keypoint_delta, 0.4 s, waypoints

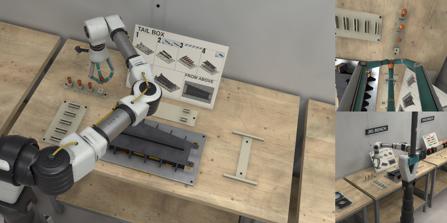R -203 1305 1093, 0 100 1, 61 -1 79, 10, tips 0 -11 200, 10 6 200, -10 6 200. Base. Camera 1446, 5 81 58, 100 -6 0

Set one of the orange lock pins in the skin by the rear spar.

R558495397504500505492501490t500505498i493496497m507496498 B500500500
